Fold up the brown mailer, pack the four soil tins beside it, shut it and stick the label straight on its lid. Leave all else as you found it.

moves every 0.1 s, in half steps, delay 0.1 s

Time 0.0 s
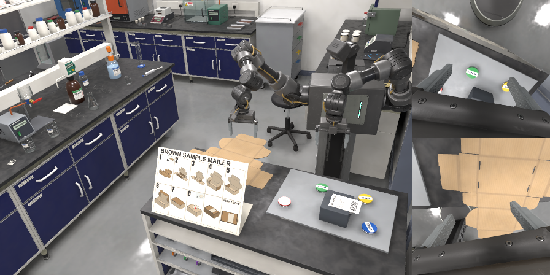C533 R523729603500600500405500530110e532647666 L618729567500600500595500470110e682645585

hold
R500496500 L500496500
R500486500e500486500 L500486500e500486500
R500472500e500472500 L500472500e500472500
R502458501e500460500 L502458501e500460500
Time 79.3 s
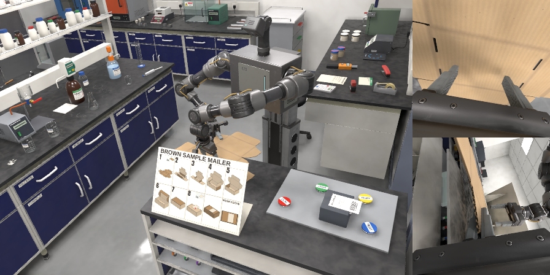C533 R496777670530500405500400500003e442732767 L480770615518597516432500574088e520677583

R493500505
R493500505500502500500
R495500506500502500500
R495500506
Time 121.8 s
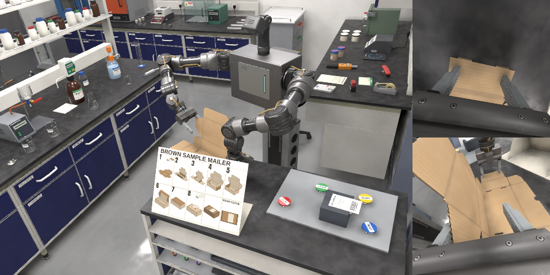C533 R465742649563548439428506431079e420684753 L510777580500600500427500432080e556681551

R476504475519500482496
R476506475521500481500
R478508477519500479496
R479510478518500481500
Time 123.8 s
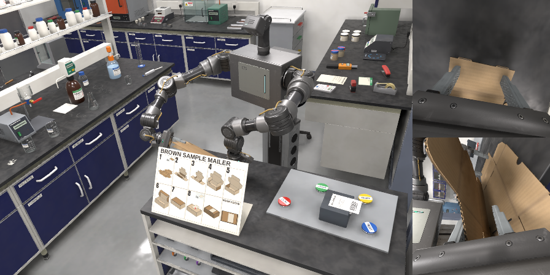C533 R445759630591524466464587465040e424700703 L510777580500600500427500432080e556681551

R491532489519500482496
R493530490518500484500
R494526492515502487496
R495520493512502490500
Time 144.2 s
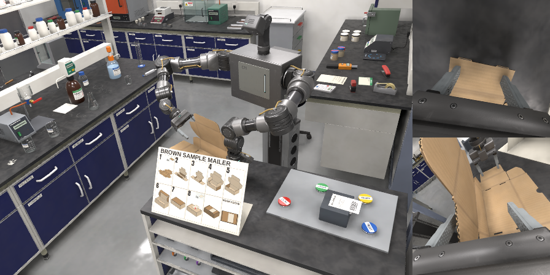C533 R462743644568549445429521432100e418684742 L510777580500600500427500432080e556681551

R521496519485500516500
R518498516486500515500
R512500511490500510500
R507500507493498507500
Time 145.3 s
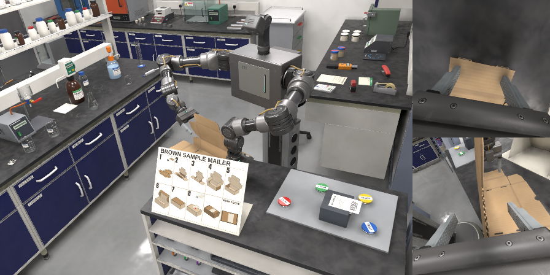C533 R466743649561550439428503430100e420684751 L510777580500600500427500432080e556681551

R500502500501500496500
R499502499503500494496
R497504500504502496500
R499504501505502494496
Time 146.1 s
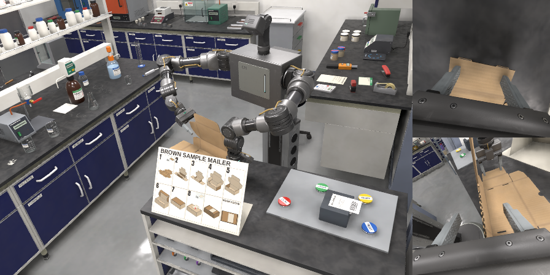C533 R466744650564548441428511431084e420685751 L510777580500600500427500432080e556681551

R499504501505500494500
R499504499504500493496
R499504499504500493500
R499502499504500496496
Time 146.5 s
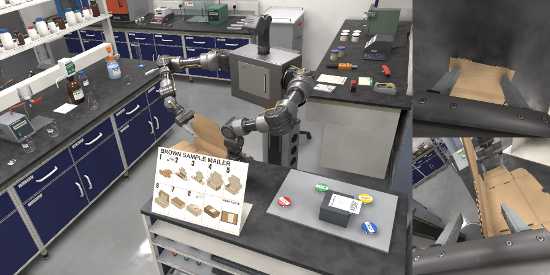C533 R466744650567547442429517432076e420686750 L510777580500600500427500432080e556681551

R499502501503500497500
R500502500503500497496
hold
R499500499500500500496
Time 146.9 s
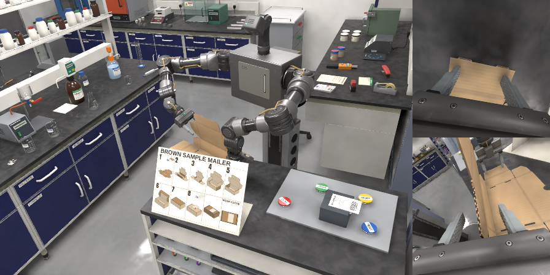C533 R465745650568547443429520432068e420686750 L510777580500600500427500432080e556681551

R499500499
R499500499500500500496
hold
R501500499500500500496
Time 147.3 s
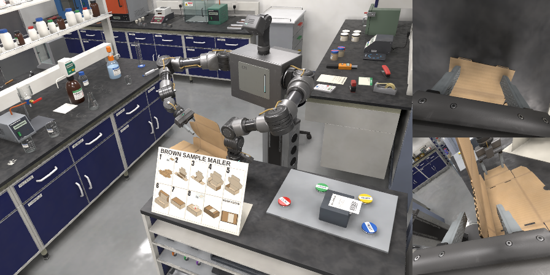C533 R465745650568546443429520432060e420686750 L510777580500600500427500432080e556681551

hold
R500500500500500500496 L500510500
L500512500
R499500499500500500496
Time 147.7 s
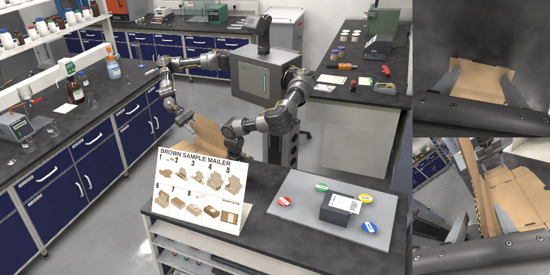C533 R465745650568546443429520432052e420686750 L510777580500600500427500432080e556681551

hold
R500502497500500500496
hold
R499500499500500500496
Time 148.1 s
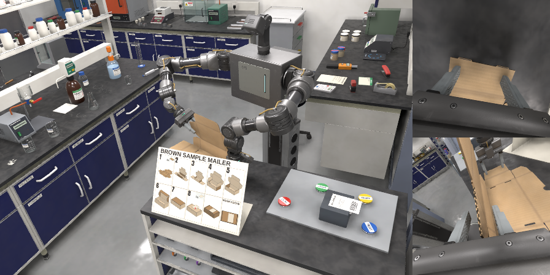C533 R465745650568546443429520432044e420686750 L510777580500600500427500432080e556681551

R499500499
R499500499500500500496
hold
R499500499501500499496
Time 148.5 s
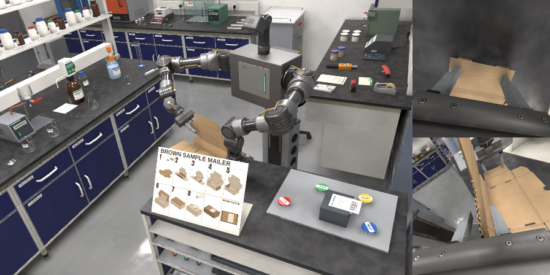C533 R465745650568546443429519432036e420686750 L510777580500600500427500432080e556681551

hold
R500502497500500500496
Re498492496
R500502497500500500496
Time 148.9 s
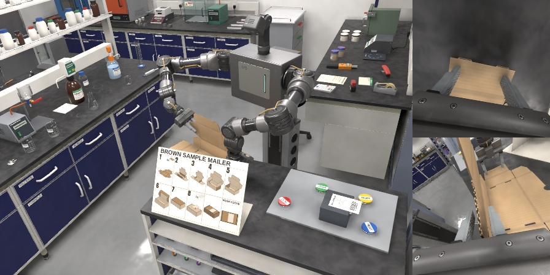C533 R465745650568546443429520432028e420686750 L510777580500600500427500432080e556681551

hold
R499500499500500500496
hold
R499500499500500500496
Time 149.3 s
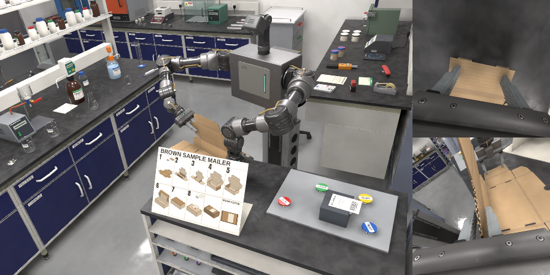C533 R465745650568546443429520432020e420685749 L510777580500600500427500432080e556681551

hold
R499500499500500500496
hold
R499502499500500500497
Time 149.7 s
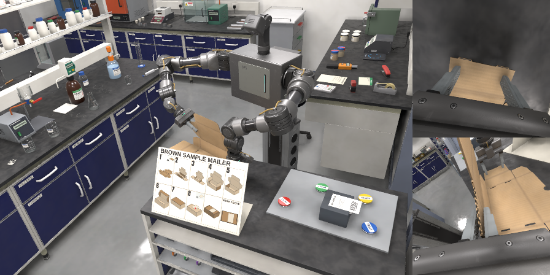C533 R465745650568546443429519432012e420685750 L510777580500600500427500432080e556681551

hold
R499500499501500501497
R500500497
R499500499501500499500
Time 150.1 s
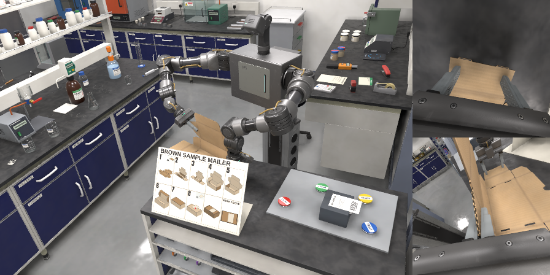C533 R465745650568547443429519432003e420685750 L510777580500600500427500432080e556681551

R499502499
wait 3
R499500499500500500500
R500500500499500501500
R500500500497500503500
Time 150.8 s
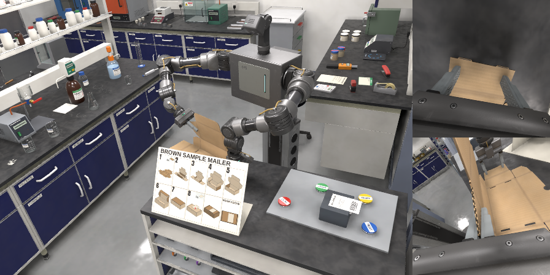C533 R465745650568546443429520432003e420685750 L510777580500600500427500432080e556681551

R501500501495500506500
R503500503493500507500
R503500503492500509500
R504500504490500510500
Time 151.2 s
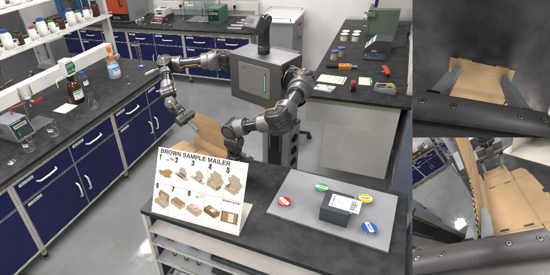C533 R466745651566547441429515432003e420685751 L510777580500600500427500432080e556681551

R504500504489500512500
R504500504489500512500
R503500503489500512500
R503500503489500512500
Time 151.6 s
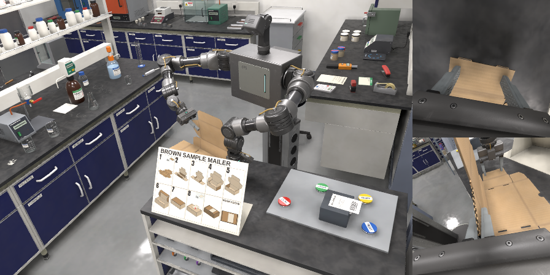C533 R467745652562547438428504431003e421685754 L510777580500600500427500432080e556681551

R504500504489500512500
R504502504489500512500
R503502503489500512500
R503502503489500512500
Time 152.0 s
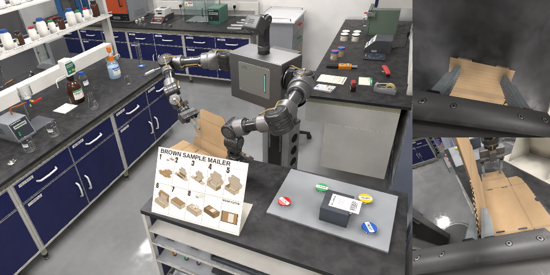C533 R468745653558548434428493431003e422686757 L510777580500600500427500432080e556681551

R503502503489500512500
R503502503488500513500
R503504503488500513500
R503504503488500513500
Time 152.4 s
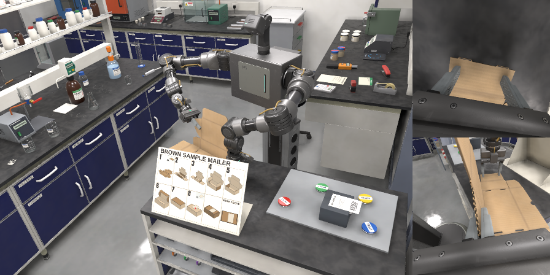C533 R469745654555547431429482432003e423687760 L510777580500600500427500431080e556681551

R503504503489500512500
R503504503489500512500
R503504503488500513500
R503504503488500513500
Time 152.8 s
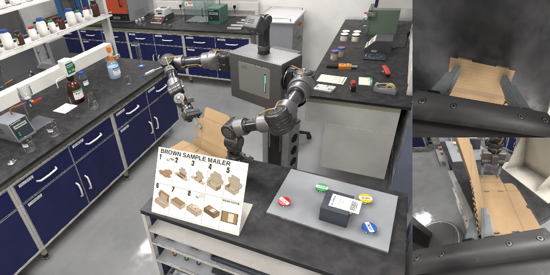C533 R471745655551546427431471433003e424688763 L510777580500600500427500431080e556681551

R503504503489500512500
R503504503489500512500
R501504501488502513500
R501506501488502513500
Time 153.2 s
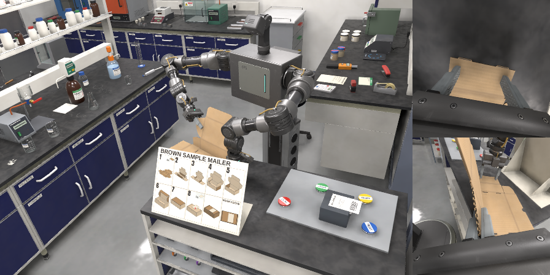C533 R472746657548544424434460436003e425690766 L510777580500600500427500431080e556681551

R503506503489500512500
R501506501489500512500
R501506501489500512500
R501504499490500510500
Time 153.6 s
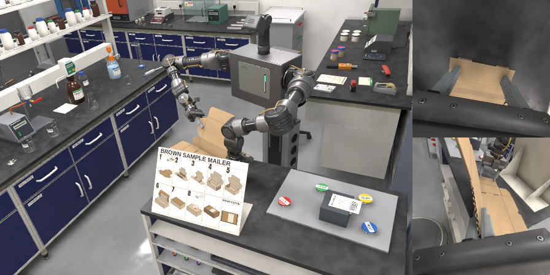C533 R473747658544541420438450440003e426692768 L510777580500600500427500431080e556681551

R500504497493500507500
R500502497496500504500
hold
hold
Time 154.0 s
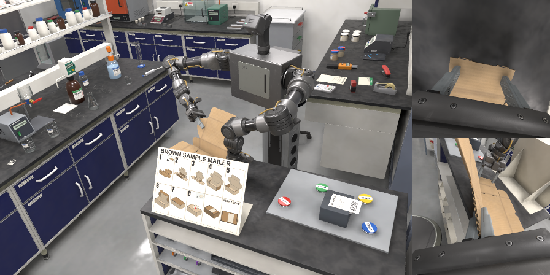C533 R473747658543540419440445442003e427693769 L510777580500600500427500431080e556681551

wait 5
R497500494500502500505
R495500493503502497515
R494500489507500495500e491490486
R494498489511500491524e489486482
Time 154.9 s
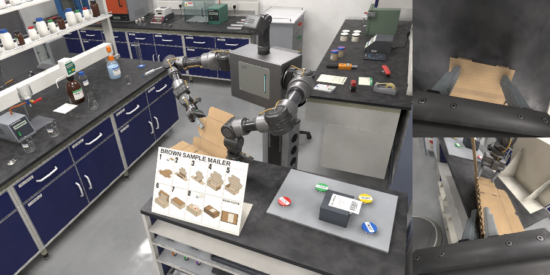C533 R473747658543540419439446441017e427693769 L510777580500600500427500431080e556681551

R493496490514500485500
R491494492515500484521
R491496492518498484500
R491494489518498484515
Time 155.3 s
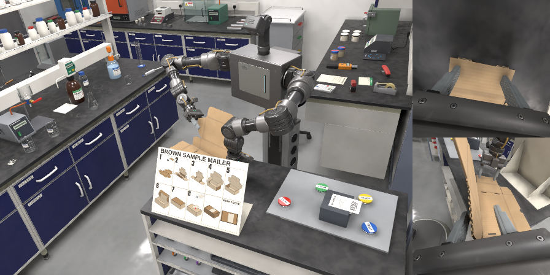C533 R471746656547543423435458437053e425690766 L510777580500600500427500431080e556681551

R491496489515500484500
R491496492512500487506
R494498495508500491500
R497498494505500494500
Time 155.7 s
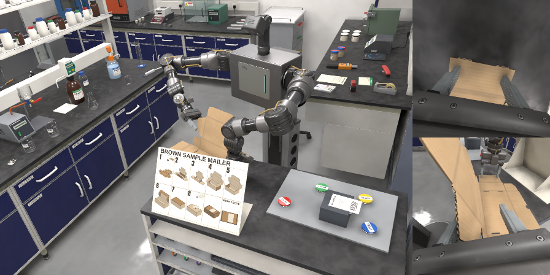C533 R470745655552546428431472433070e423688762 L510777580500600500427500431080e556681551

hold
hold
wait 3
R500500500500500500496
R501502501499500501500
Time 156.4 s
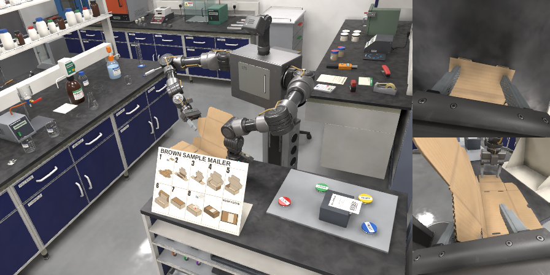C533 R469745654553546429431474432070e423688762 L510777580500600500427500431080e556681551

R503504503497500503500
R506504505496500504496
R507504507495498506500
R509504508495498506496
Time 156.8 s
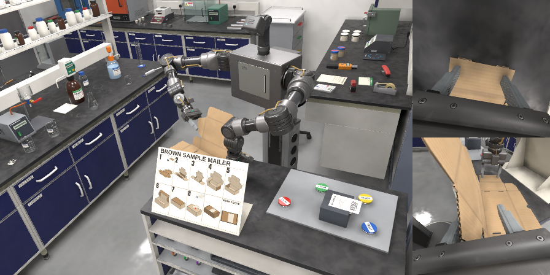C533 R471746656552545428432471433062e424688763 L510777580500600500427500431080e556681551

R507504507495500506500
R506504505495500506496
R504502504
R503502503499500501496
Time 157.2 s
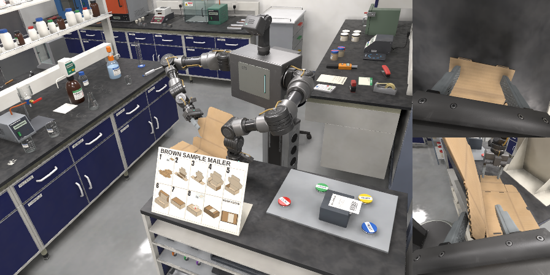C533 R472746657551545426434466434054e424689765 L510777580500600500427500431080e556681551

hold
R500502500500500500496
hold
R500500497500500500496
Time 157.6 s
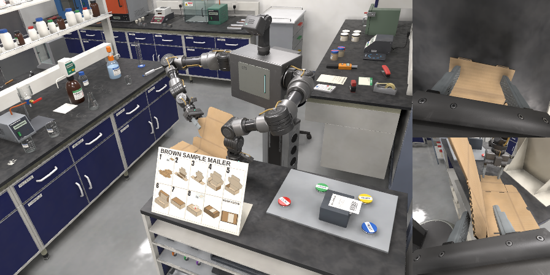C533 R472747658550545426434465434046e425689766 L510777580500600500427500431080e556681551

R500500497
R500500497500500500496
hold
R499502499500500500496
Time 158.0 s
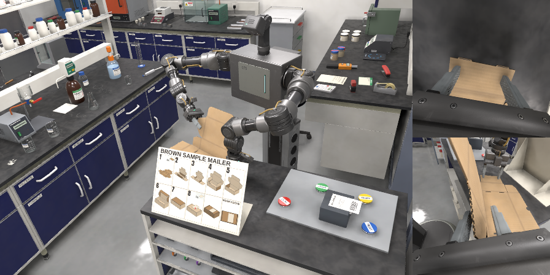C533 R473746658550544426434465434038e425689766 L510777580500600500427500431080e556681551

hold
R499500499500500500496
hold
R499500499500500500496
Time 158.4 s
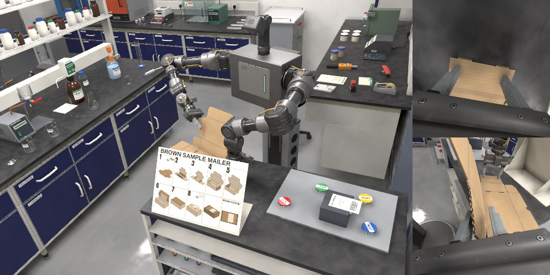C533 R472746658550544426434465434030e425689766 L510777580500600500427500431080e556681551

hold
R500502497500500500496
hold
R500500497500500500496
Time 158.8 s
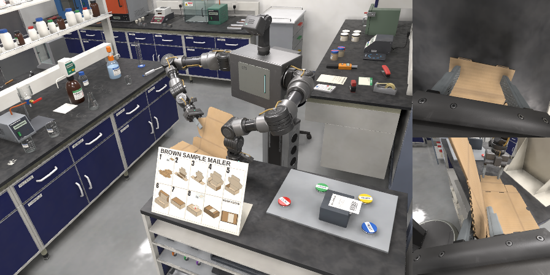C533 R473747658550544426434465434022e425689766 L510777580500600500427500431080e556681551

R499500499
R499500499500500500496
hold
R499500499500500500496
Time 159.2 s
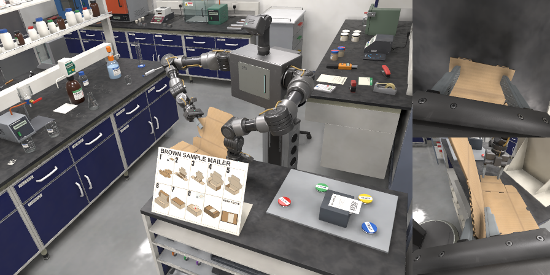C533 R472747658550544426434465434014e425690766 L510777580500600500427500431080e556681551

hold
R499500499500500500497
hold
R500502497500500500497
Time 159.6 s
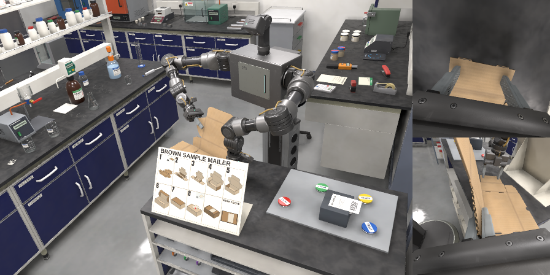C533 R472746658550544426434464434005e425689766 L510777580500600500427500431080e556681551

hold
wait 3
R500500497500500500506
hold
hold
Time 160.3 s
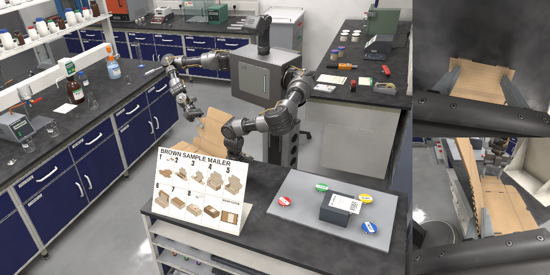C533 R472746658550544426434464434002e425690766 L510777580500600500427500431080e556681551

hold
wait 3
R498500496503500497500
R497500494504500496500
R495498493507500493500
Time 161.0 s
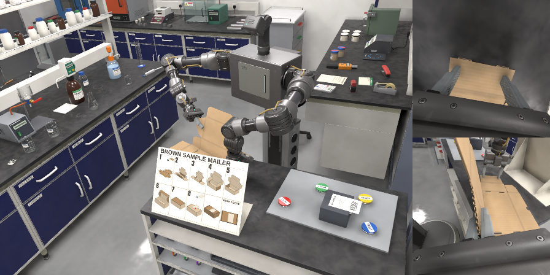C533 R472746657551545426433466434003e425689766 L510777580500600500427500431080e556681551

R494498492510500493500
R493498490511500491500
R491498492511500488500
R491500492511500488500
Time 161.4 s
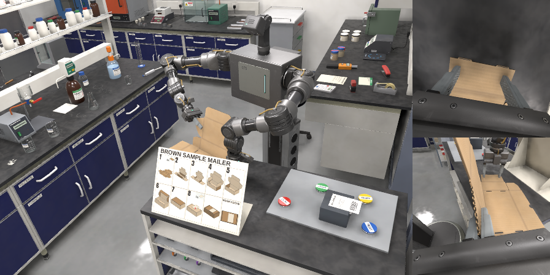C533 R471746656553546429431474432003e424688763 L510777580500600500427500431080e556681551

R493498490511500491500e492488482
R494498492511500491500e494488483
R493500493512500490500e494490483
R493500493511500488500
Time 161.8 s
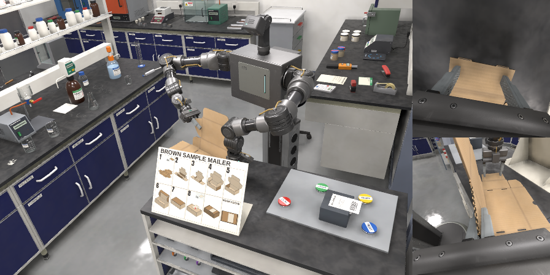C533 R470745655557547432430485430003e423687760 L510777580500600500427500431080e556681551

R491500492511500488500 L503514500
R493500490512500490500 L503512500
R493500490512500490500
R494500492512500490500
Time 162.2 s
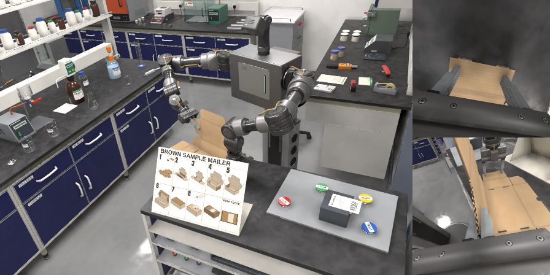C533 R468745653561547436429495430003e421686757 L510777580500600500427500432080e556681551

R494500492512500490500
R494500492512500490500
R491500492512500490500
R491502492512500490500
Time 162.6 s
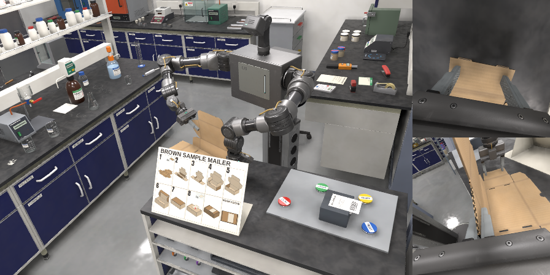C533 R467745652564547439429506430003e421685754 L510777580500600500427500432080e556681551

R493502493512500490500
R494502492512500490500
R494502492512500490500
R494502492512500490500
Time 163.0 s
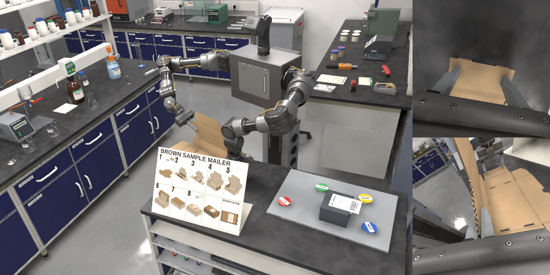C533 R465745650567546442430516431003e420685751 L510777580500600500427500432080e556681551

R494502492514500488500
R494502492514500488500
R493502493514498488500
R493504493512498490500
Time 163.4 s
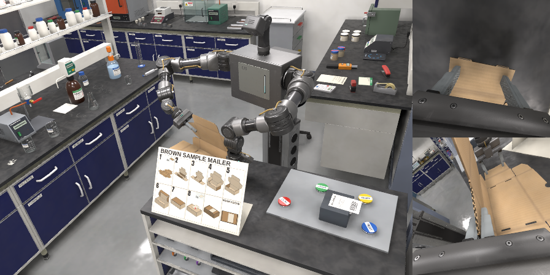C533 R463745649571545446431527433003e419686747 L510777580500600500426500432080e556681551

R493504493512500490500
R495502493511500491500
R497502494510500493500
hold
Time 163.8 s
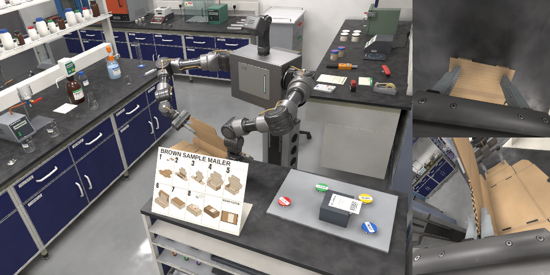C533 R462745647574544449433536435003e419687744 L510777580500600500426500432080e556681551

hold
hold
R500502500503498500500
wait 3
R501500501501498501515
R504500504499498504500
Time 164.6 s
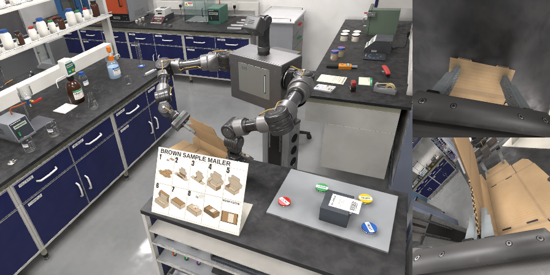C533 R462746647574543449434537435003e419687743 L510777580500600500426500433080e556681551

R506500505495500509500
R507500507492500512531
R509498505486500515500
R510498507484498518521e502488518
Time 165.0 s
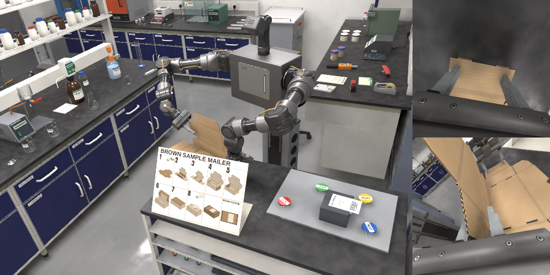C533 R463746649572545447432531433032e419686746 L510777580500600500426500433080e556681551

R509498508484498518500
R509496508484500518516
R509498508485500516500
R506498505486500512505
